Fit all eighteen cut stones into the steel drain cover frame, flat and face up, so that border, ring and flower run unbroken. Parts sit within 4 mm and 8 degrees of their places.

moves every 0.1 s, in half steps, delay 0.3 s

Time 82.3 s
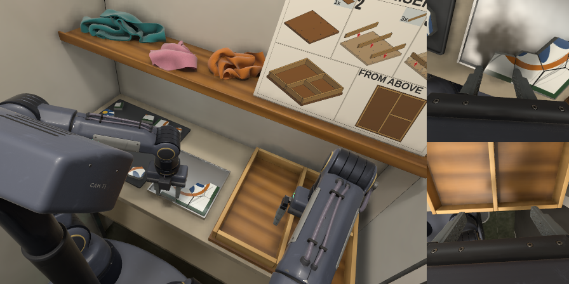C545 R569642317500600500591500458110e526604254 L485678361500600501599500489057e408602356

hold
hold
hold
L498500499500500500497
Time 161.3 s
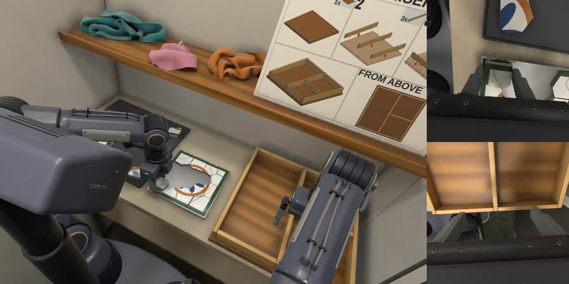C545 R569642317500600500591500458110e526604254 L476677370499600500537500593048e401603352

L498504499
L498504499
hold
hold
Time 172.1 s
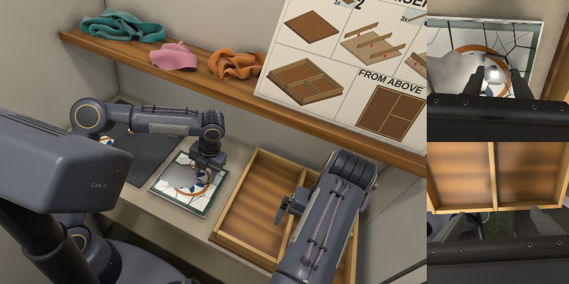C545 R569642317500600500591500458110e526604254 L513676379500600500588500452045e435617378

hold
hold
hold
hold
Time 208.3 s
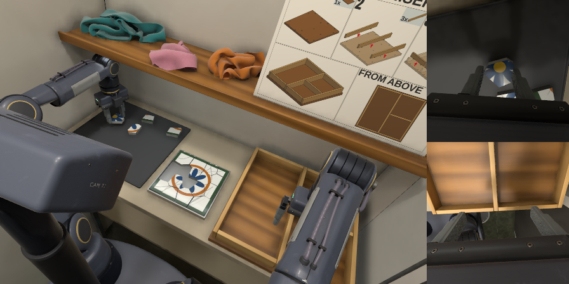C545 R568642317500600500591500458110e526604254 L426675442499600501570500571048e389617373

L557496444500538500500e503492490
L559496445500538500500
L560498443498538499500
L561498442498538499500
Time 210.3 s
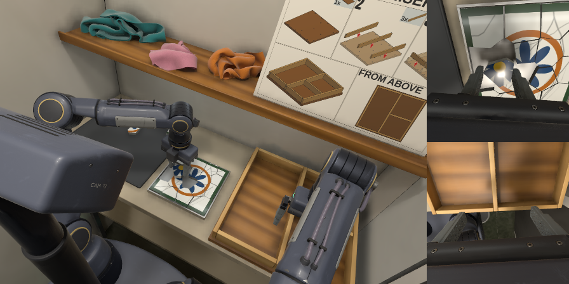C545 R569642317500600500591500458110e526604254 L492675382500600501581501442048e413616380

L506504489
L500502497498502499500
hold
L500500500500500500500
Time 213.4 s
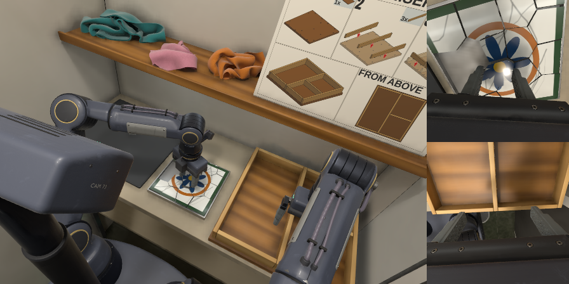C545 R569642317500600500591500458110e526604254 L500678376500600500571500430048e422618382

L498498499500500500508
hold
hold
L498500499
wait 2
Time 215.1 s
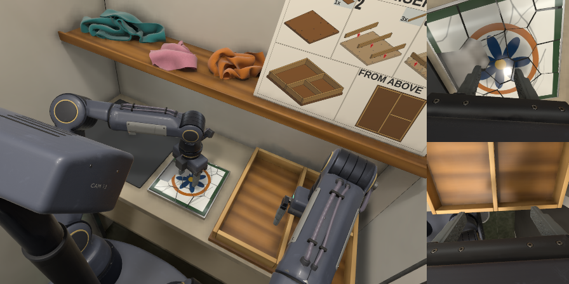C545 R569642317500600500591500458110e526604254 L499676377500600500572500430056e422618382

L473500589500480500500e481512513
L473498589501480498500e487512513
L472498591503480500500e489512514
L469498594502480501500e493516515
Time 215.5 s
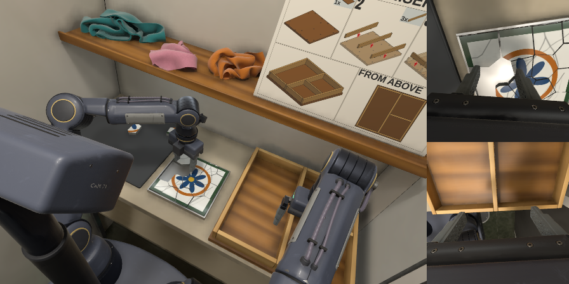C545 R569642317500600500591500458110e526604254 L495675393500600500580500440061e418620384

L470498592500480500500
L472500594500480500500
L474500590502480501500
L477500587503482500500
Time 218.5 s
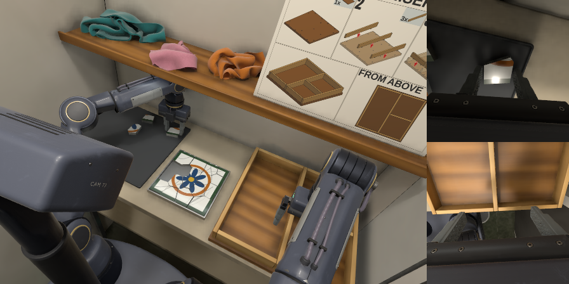C545 R568642317500600500591500458110e526603254 L482679436500600500595500468052e418630393

L498498499500500500496
hold
L500500497500500500496
hold
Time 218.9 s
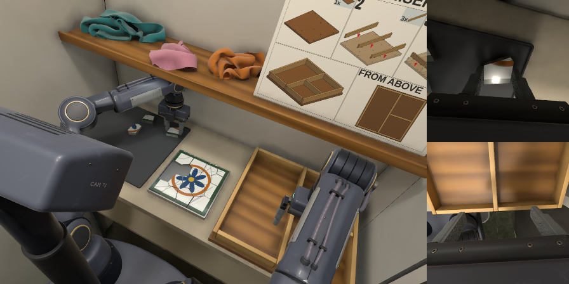C545 R568642317500600500591500458110e526603254 L482679436501600501595500468046e417630393

hold
L498496499
L498494499
L498488499
L498484499
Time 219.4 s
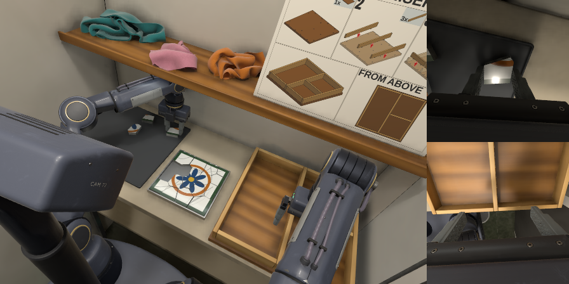C545 R568642317500600500591500458110e526603254 L482680436500600500595500468046e417630393

L499480494500506500500
L502482486500516500500
L502486476500526500500
L501490467500534500500
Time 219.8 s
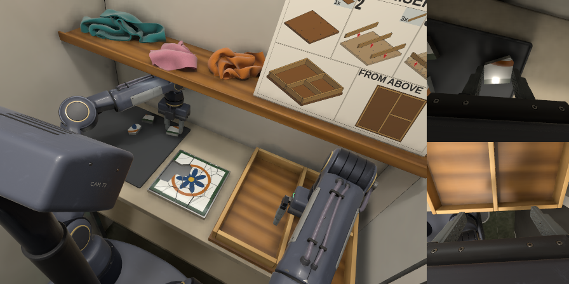C545 R568642317500600500591500458110e526603254 L482678436500600500595500468046e418629393

L501492464500538500500
L501494464500538500500
L502498466500538500500e487500497
L500498466500538500500e488502498
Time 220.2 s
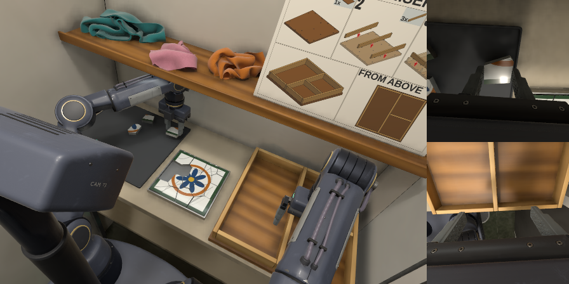C545 R568642317500600500591500458110e526603254 L483675431500600501586500449046e417627391

L500498466500538500500e487500497
L501498464500538500500
L501500464500538500500
L501498464500538500500
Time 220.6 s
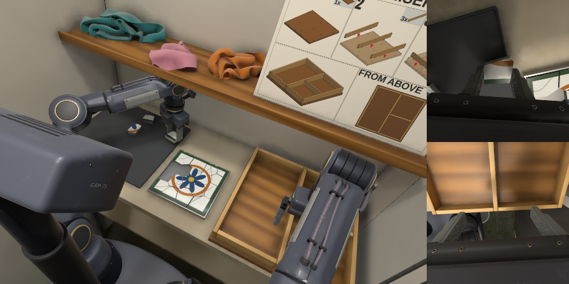C545 R568642317500600500591500458110e526604254 L483674424500600501568500426046e414627390

L501498467500536500500
L501498467500536500500
L501500464500538500500
L501500464500538500500e493504502
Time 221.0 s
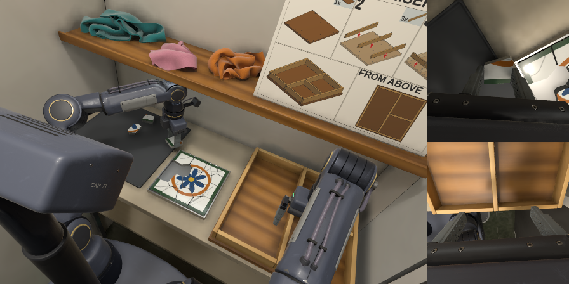C545 R568642317500600500591500458110e526604254 L484674417501600501545500410046e411625389

L501498467500538500500
L503498468499538502500
L504498467499536502500
L502500466500536500500
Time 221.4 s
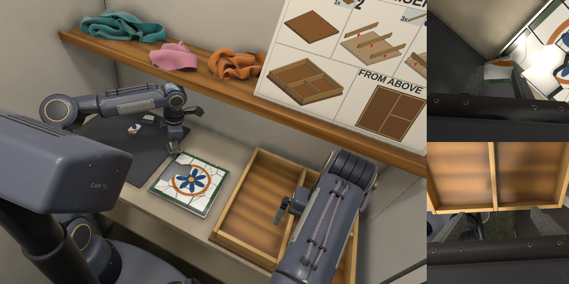C545 R568642317500600500591500458110e526604254 L484675410501600501518501402046e410625388

L501498464500538500500
L501496467500538500500e498504506
L502496466500538500500e499506507
L502500466500538500500e499506504
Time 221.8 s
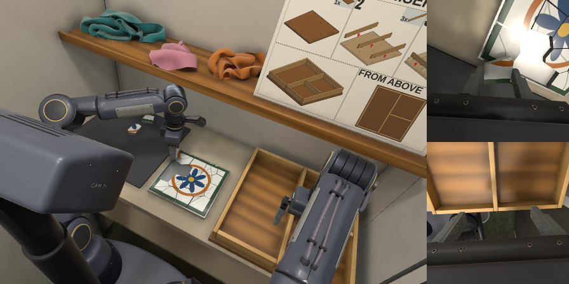C545 R569642317500600500591500458110e526604254 L485675404500600500493500400046e409625388

L501500467500536500500e499504502
L501500467498536499500e500504503
L500500472498530499500e501504506
L501502480500520500500e502504504
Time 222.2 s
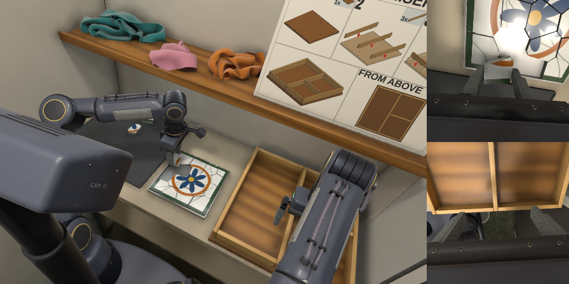C545 R569642317500600500591500458110e526604254 L486675397500600501466501406046e409626389

L500504490500512500500
hold
L498502499
L498500499
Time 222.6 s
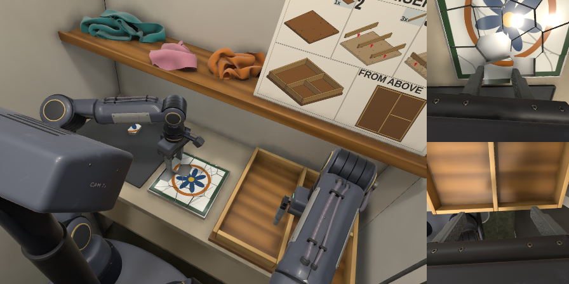C545 R568642317500600500591500458110e526604254 L487675391500600500445500416046e409627390

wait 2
L498500499
hold
L498502499
hold
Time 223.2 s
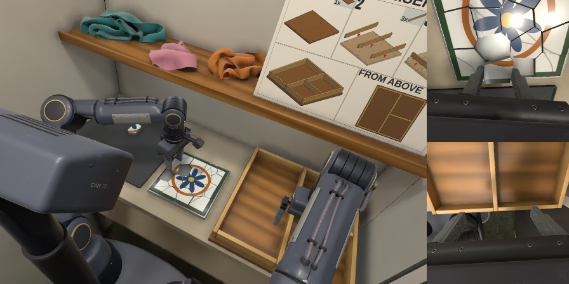C545 R569642317500600500591500458110e526604254 L487676391500600500444500417046e409627390

hold
hold
hold
L500498497
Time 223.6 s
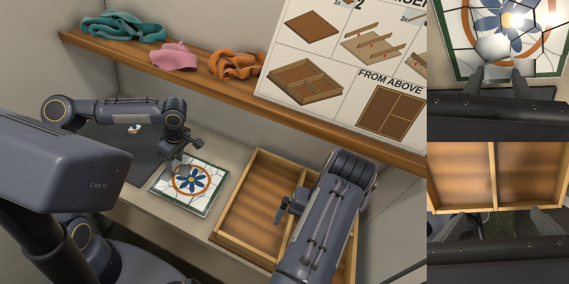C545 R569642317500600500591500458110e526604254 L487676391500600500444500417046e409627390

L500500497
L498502496
L498502496500498500500
L500502497
L500504497
L498504499
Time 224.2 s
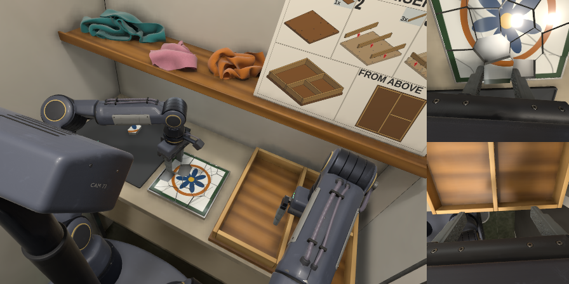C545 R569642317500600500591500458110e526604254 L487677390500600500444500417046e409627390

L497504500
hold
hold
hold
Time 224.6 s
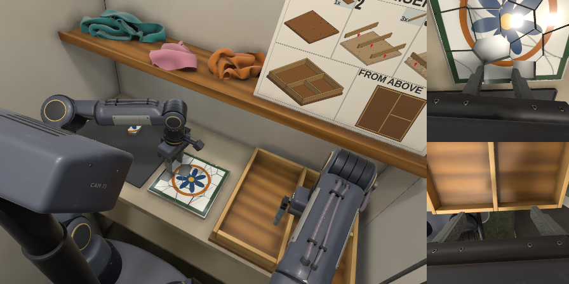C545 R569642317500600500591500458110e526604254 L487678390500600500445500416046e409627390

hold
L500498500
hold
L500500500
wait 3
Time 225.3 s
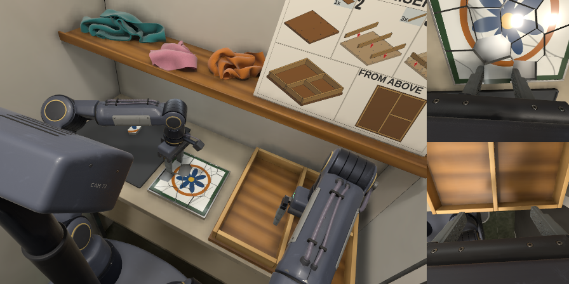C545 R569642317500600500591500458110e526604254 L487678390500600500445500416046e409627391

L498498499500502500515
L498498499500502500508
hold
hold
hold
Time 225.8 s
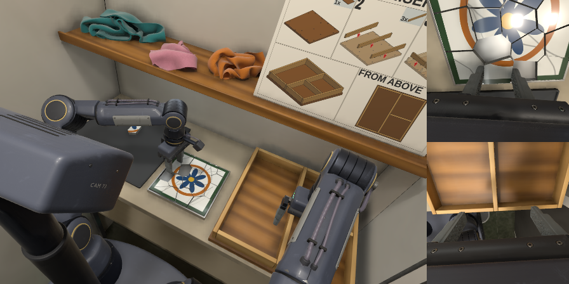C545 R569642317500600500591500458110e526604254 L487678391500600500444500417046e409628391

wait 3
L498496499
L498494499
L497490500
L495488503500500500504
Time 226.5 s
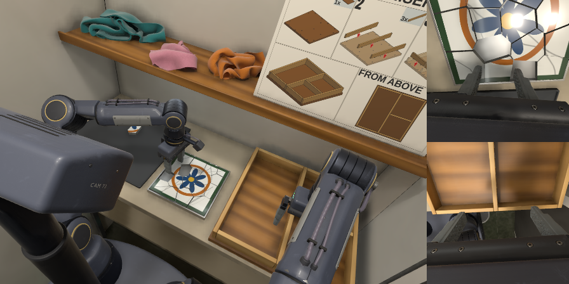C545 R569642317500600500591500458110e526604254 L487678391500600500444500417054e409628391

L482488519
L465490536503500500507
L445492553e451506496
L432496563500502500510e443512497
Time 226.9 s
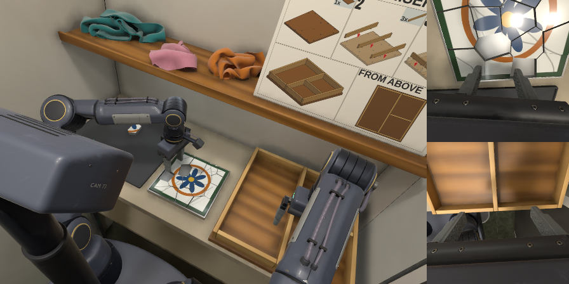C545 R569642317500600500591500458110e526604254 L486676391500600499444500417054e409627390

L428500571e444512495
L430500572500502500503e451512493
L431498570e457512493
L433498569e463512495
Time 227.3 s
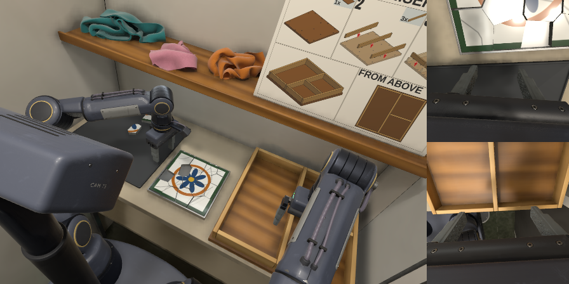C545 R568642317500600500591500458110e526604254 L474675403501600500444500417068e400628389

L434498570e471500489
L430500572502502501500e476494482
L434500567
L438500563
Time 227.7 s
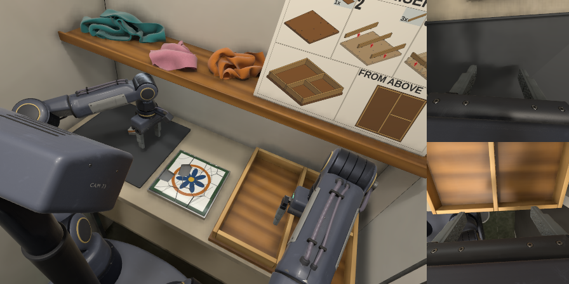C545 R568642317500600500591500458110e526604254 L460675419501600500443500418071e390631388

L450500547
L465500533
L483500517500502500500
L493500505
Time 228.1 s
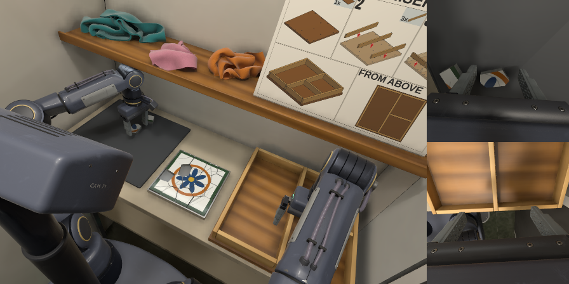C545 R568642317500600500591500458110e526604254 L446675433501600500442500418071e385631385

L498500499
hold
hold
hold
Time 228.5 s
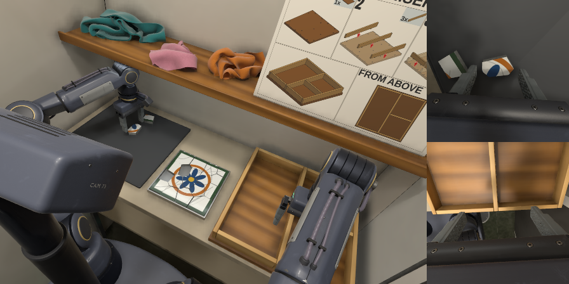C545 R568642317500600500591500458110e526604254 L442676436501600500441500419071e384632386

hold
L501498498
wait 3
L500502497
L500506497
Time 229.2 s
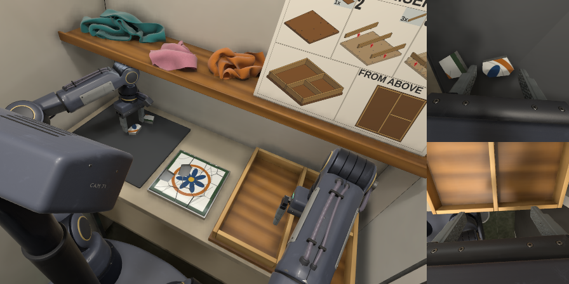C545 R568642317500600500591500458110e526604254 L443676436501600500441500419071e385632386

L500512497
L500516497
L500514497
L500510500
hold
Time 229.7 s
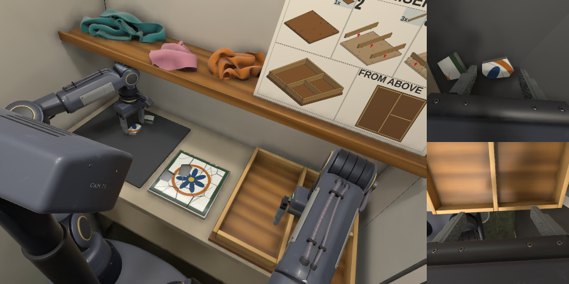C545 R568642317500600500591500458110e526604254 L443677436501600500441500419071e384632386

hold
L500498497500500500496
hold
hold
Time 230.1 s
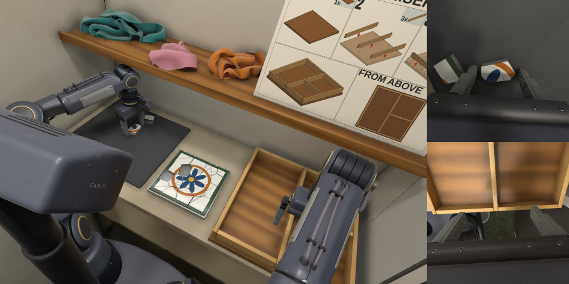C545 R568642317500600500591500458110e526604254 L443680436501600500442500419071e384633386

L498498499502500501496
hold
L500498497500500500496
hold
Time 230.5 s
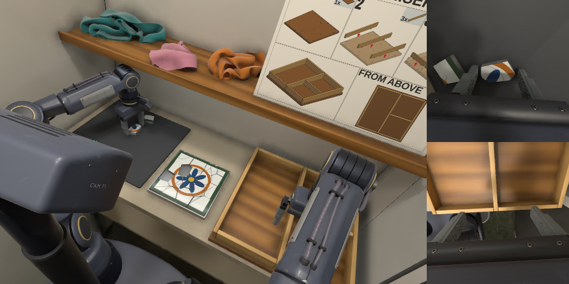C545 R568642317500600500591500458110e526604254 L443680436501600500442500419062e384633386

L498500499500500500496
hold
L498500499500500500496
hold
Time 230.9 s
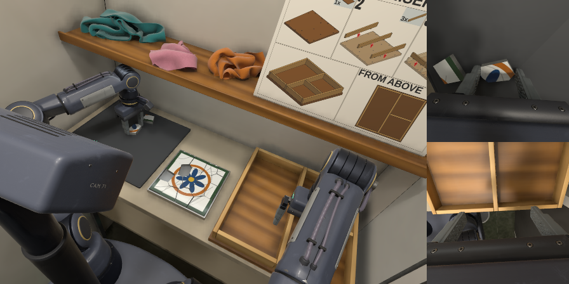C545 R568642317500600500591500458110e526604254 L443680436500600500442500419057e384633386

L500500500500500500496
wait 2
L500500497
hold
L500498497
L500494497
L500488497
L500484497501498498500
L504482493501492498500
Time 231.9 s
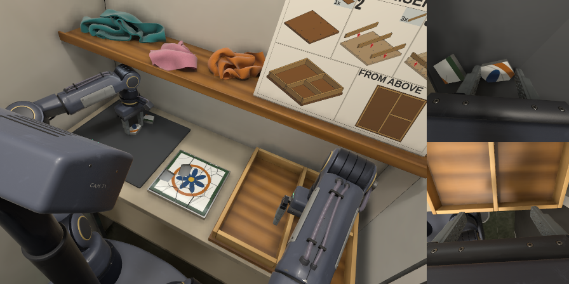C545 R568642317500600500591500458110e526604254 L443680436500600500442500419057e384633386

L509482489500484500500e506496499
L516484484500474500500e507494501
L518490481500468500500
L519492477500464500500
